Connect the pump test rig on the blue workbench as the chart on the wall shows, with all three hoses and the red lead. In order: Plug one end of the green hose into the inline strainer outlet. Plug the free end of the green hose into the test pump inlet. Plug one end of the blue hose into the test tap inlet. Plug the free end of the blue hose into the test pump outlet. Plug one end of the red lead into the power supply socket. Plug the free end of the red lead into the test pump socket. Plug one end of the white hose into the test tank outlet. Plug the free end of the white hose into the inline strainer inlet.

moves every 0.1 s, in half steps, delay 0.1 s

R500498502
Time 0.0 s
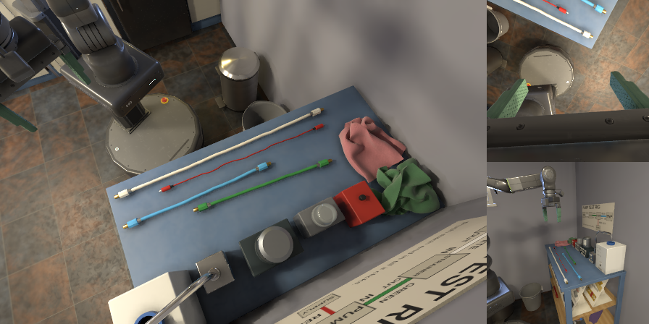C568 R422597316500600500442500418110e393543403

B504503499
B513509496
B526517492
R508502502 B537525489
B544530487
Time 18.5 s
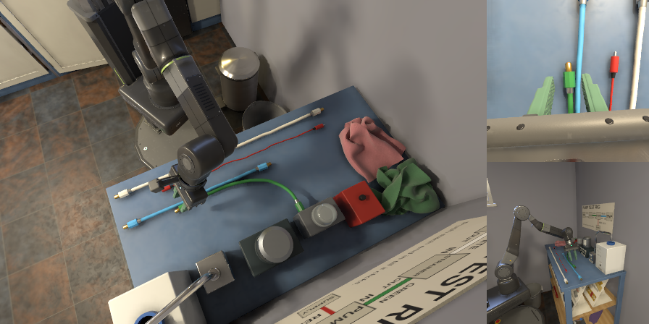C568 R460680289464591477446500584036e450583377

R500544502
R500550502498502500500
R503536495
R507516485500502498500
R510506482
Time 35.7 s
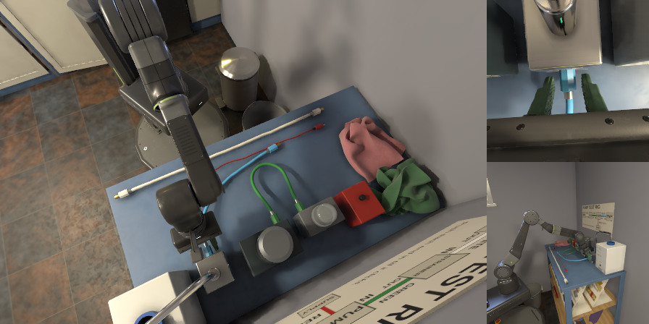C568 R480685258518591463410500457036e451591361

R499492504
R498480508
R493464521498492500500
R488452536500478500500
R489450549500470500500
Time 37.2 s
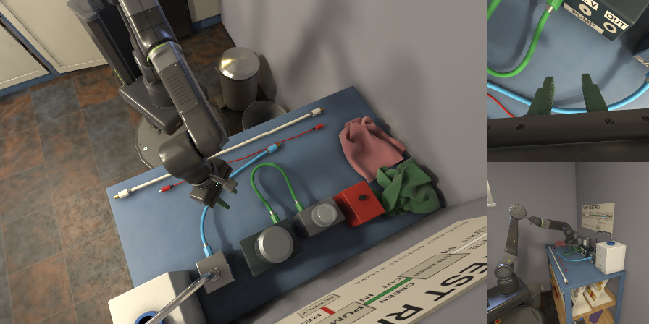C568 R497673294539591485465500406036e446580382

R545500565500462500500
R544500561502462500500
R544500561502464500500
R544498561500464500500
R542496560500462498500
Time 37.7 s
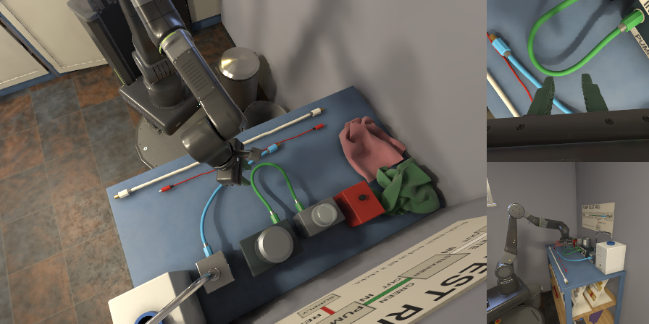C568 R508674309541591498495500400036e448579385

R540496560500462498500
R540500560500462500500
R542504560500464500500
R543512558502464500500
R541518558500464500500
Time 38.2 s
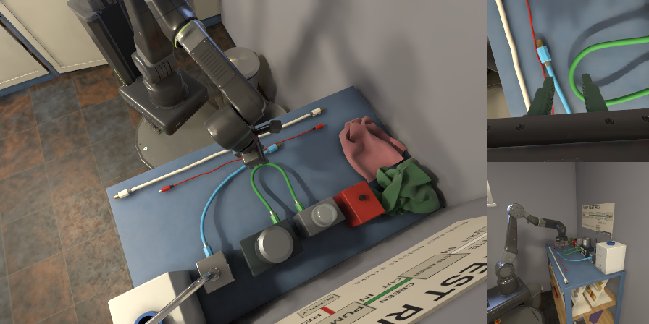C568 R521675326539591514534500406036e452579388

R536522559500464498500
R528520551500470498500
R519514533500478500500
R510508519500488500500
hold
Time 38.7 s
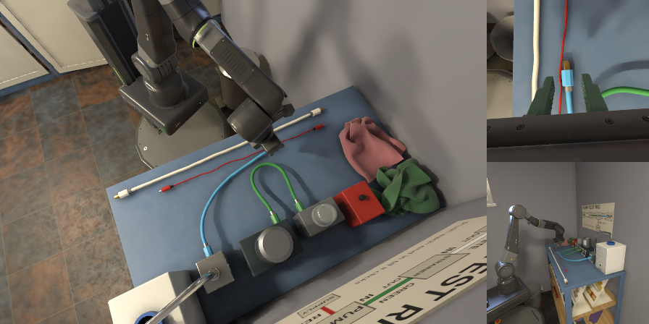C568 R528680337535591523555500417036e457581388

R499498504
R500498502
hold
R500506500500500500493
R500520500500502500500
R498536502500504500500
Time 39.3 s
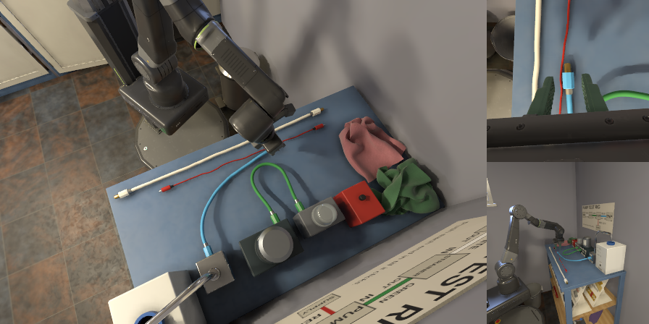C568 R528681337535591523555500417036e457581388

R497546503500504500500
R500540498500504500500
R505524489
R510510482
R511506480
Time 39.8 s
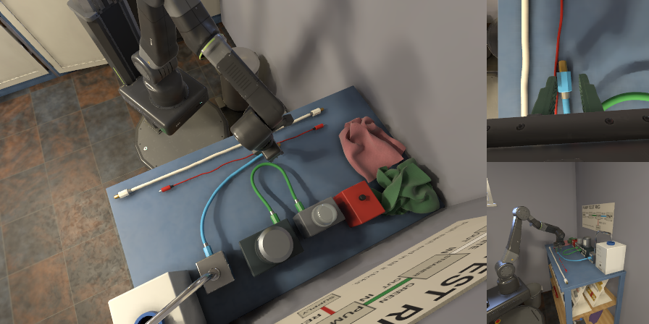C568 R530690335536591522553500415029e462584384

R507510485
R503516497
R500516502
hold
hold
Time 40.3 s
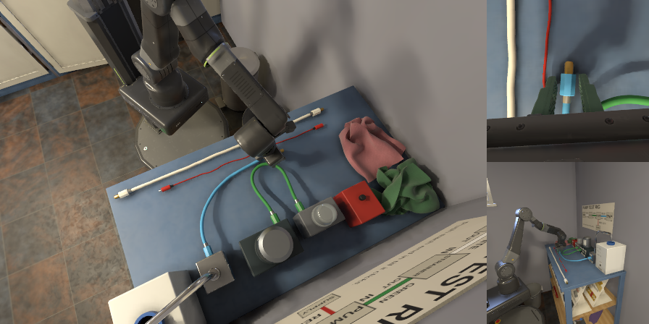C568 R531694333535591522553501415029e464586381

hold
R496498499
R492498498
hold
R498500500
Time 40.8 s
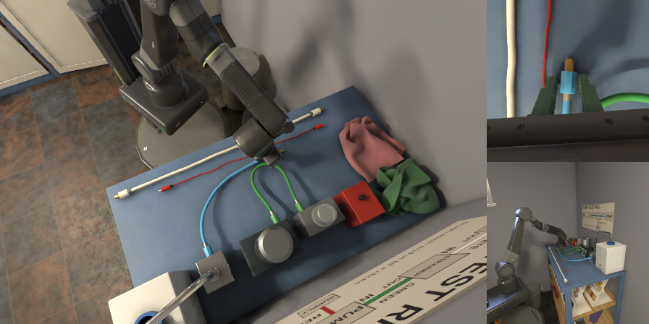C568 R530694333536591522553500415029e464586381

hold
hold
R498498502500500500471
hold
hold
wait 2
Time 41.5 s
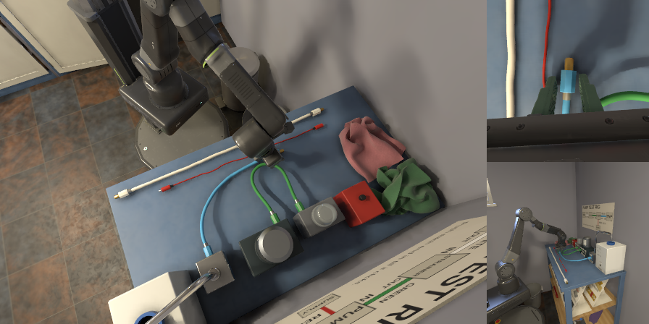C568 R530694333535591522553501415020e464586381

hold
R500496500
R498486500500502500500
R496472499500506500500
R491458496500516500500
R488448491500526500500
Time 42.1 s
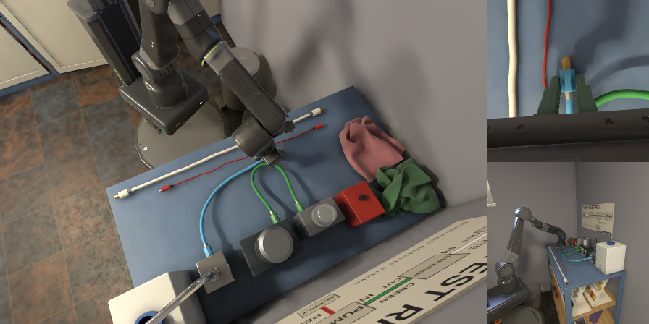C568 R529690332536591521549501413019e461584384

R483444484500532500500
R480450481498534500500
R472466478498536500500
R462480475500538500500
R453490469500536500500
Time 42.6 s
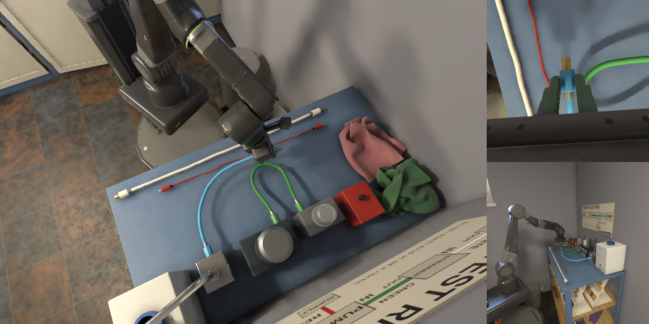C568 R524678327541591509520500402019e452579390

R450494465500536500500
R449496462500536500500
R451496461500536502500
R456498460500536502500
R462500459498536500500
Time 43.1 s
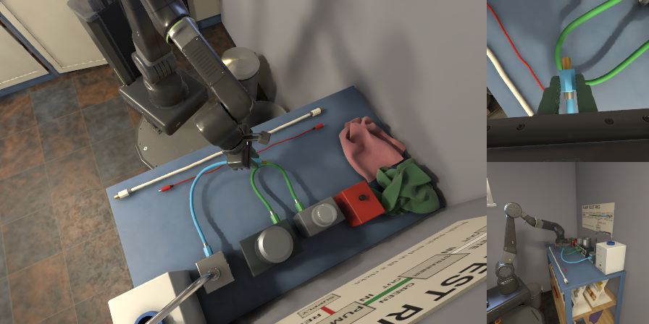C568 R512677318542591496489501401019e447578391

R464502457498538500500
R469502456500538502500
R473502453500536500500
R480500451500536500500
R486500444498536500500
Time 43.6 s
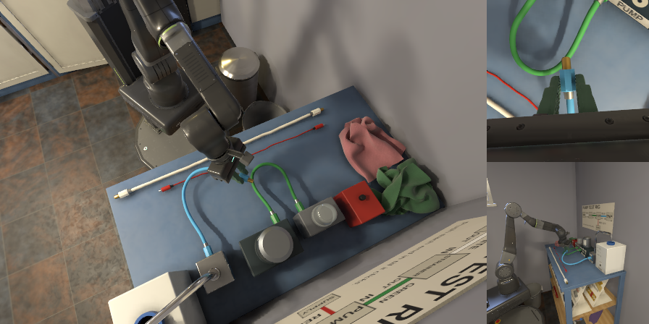C568 R502678305537591481453501412019e446578388

R493502439498536502500
R497502440500536502500
R498502442500536500500
R496502442498536500500
R496506442498536500500
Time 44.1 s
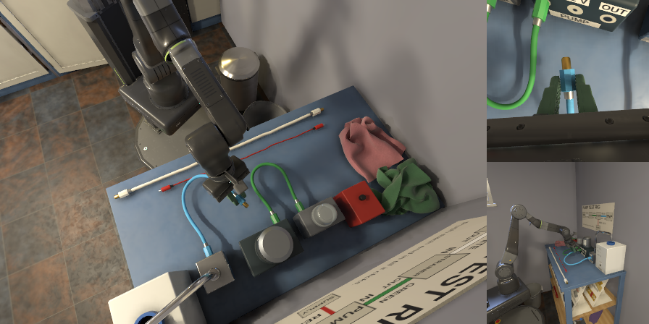C568 R501679288528591470426501433019e452582380

R497518446498536500500
R497532450500532500500
R497530465500522500500
R498520481498514500500
R499506494
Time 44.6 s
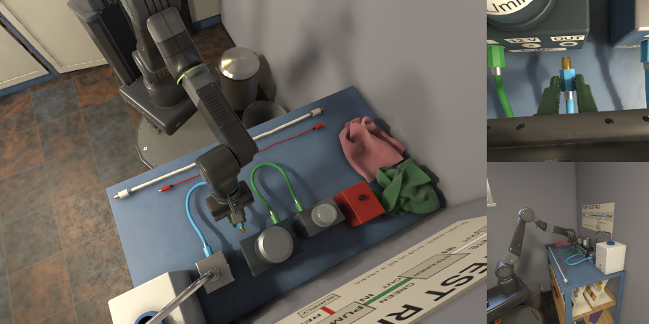C568 R501685276519591464411501454019e457587372

R500500500500502500500
hold
hold
R504498493
R510496484
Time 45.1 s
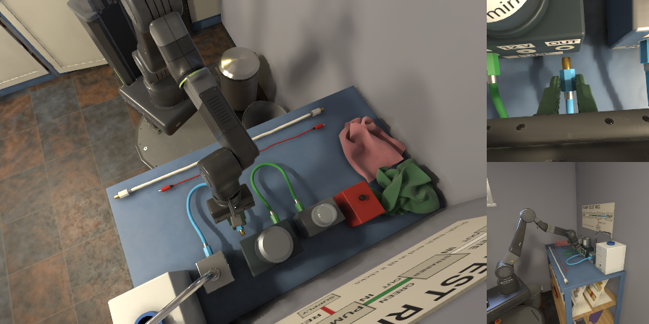C568 R501685275518591462410500457019e458588371

R511498478
R509498477
R509498479
R511496478
R511498478
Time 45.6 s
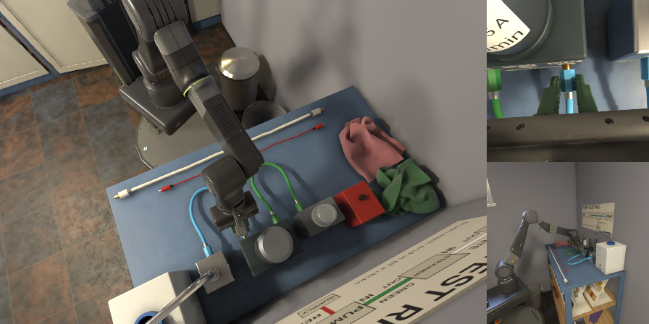C568 R503685270518591464410500457019e460591367

R512498474
hold
hold
R503502495
R500502498
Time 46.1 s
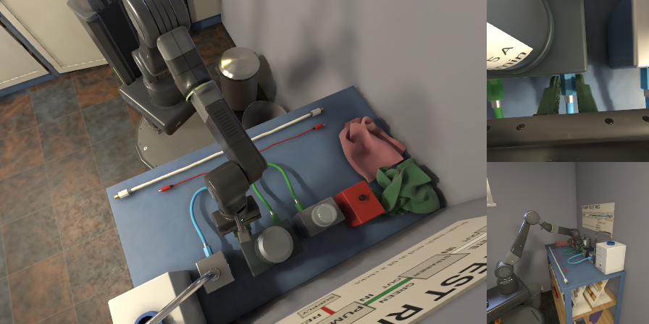C568 R504685267518592464410500457019e461592365

R499502504
R497500505
R496500507
hold
hold
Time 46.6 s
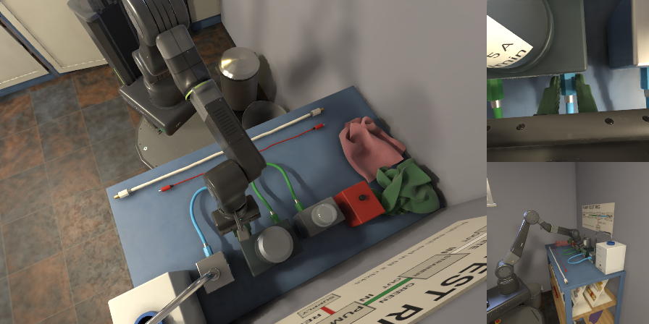C568 R504685267519591462410500457019e460591366

R497500505502500500514
R497500505502500500513
hold
hold
hold
hold
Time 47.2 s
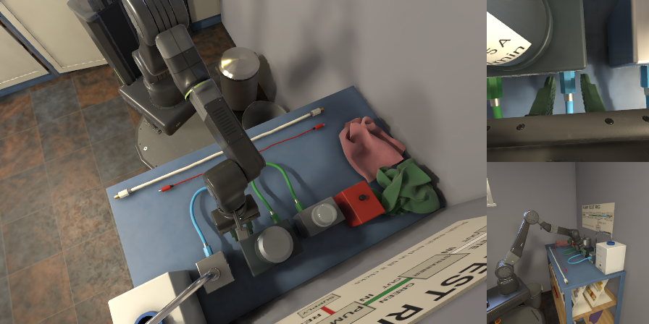C568 R504685268518591463410501457032e460591366

R499492506
R496480509
R491464521500494500500
R488450538500482500500
R496448554498472500500
R520464568500466500500
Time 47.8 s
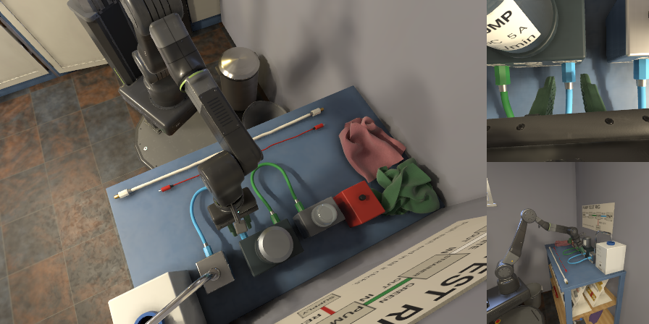C568 R502677274522591464414501449032e455585374

R543482575500464500500
R559490578500462500500
R564494582500462500500
R564496582500464500500
R563498579500464500500
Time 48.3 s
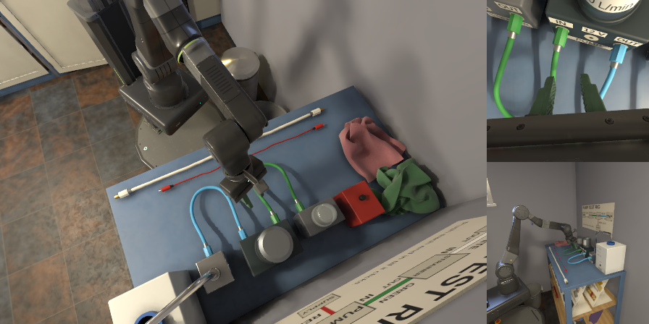C568 R515673294532591473436500423032e455581384

R561496577500462500500
R561496577502462500500
R563498577502462500500
R567498578500462498500
R566496582500462498500
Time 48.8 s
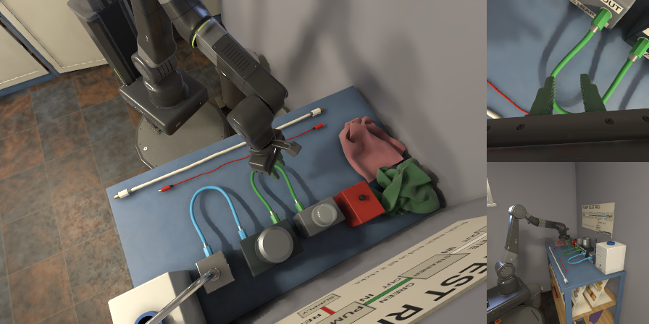C568 R533673315539591486467500406032e458581390

R564494582500464500500
R563496579500464500500
R561498579502462498500
R561500579502462498500
R561504579500462500500
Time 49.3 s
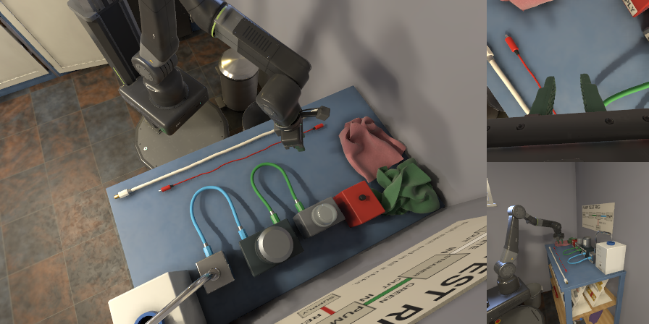C568 R550672336542591501501500400032e463582394

R561508577500462500500
R558516572502464498500
R553522565500468498500
R542520552500474498500
R525516534500482500500
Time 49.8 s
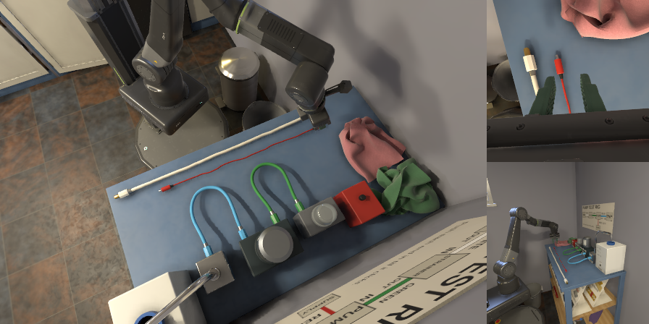C568 R565676354540591513531500405032e471585396

R513510517500490500500
R505502507
hold
hold
hold
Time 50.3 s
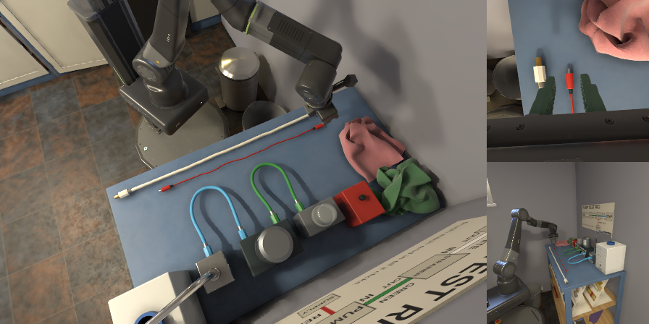C568 R569678359538591516539500408032e475586396

hold
hold
R497498497
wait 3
R498514500500498500496
R496532499
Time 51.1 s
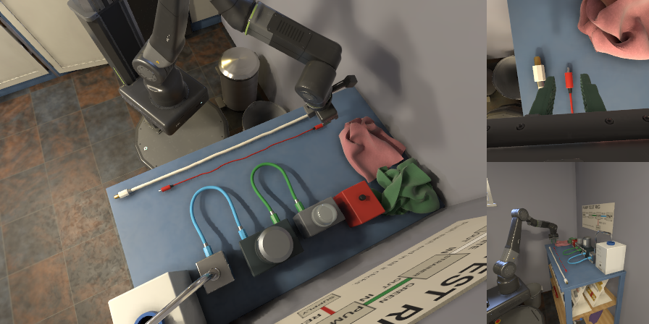C568 R569679359538591516539500408032e475587396

R495552497
R494562499500500500506
R496554499
R498536500
R498518500
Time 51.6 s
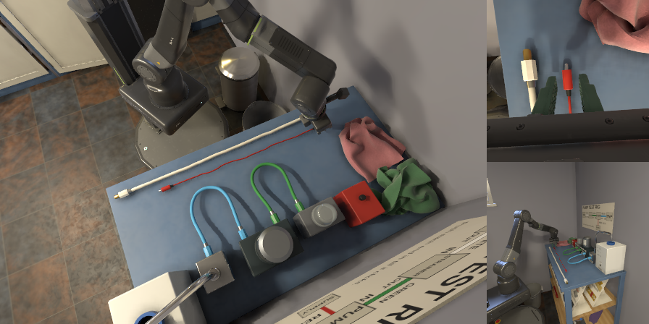C568 R568692358538591517540500408028e480590393

hold
hold
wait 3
R498498502500498498472
hold
R498498500500500500500
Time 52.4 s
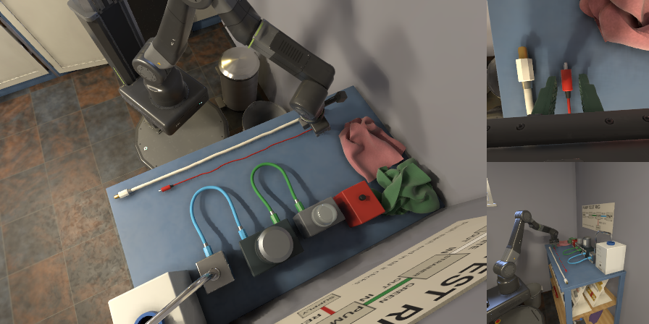C568 R568694358539591517541500409028e480590393

hold
R500498502
hold
R498492500500502500500
R498480500500504500500
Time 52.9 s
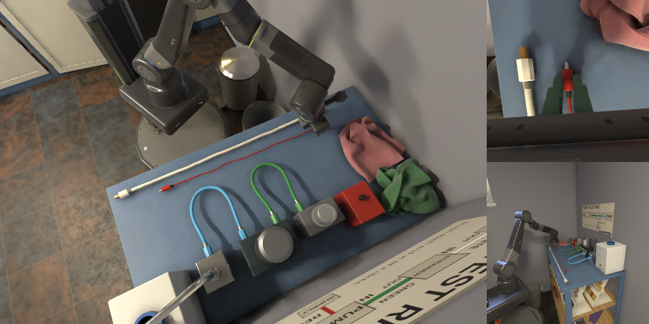C568 R568694358538591517540500409012e480590393

R497468495500510500500
R496460489500522500500
R494458482500530500500
R493462476500534500500
R492466470500536500500
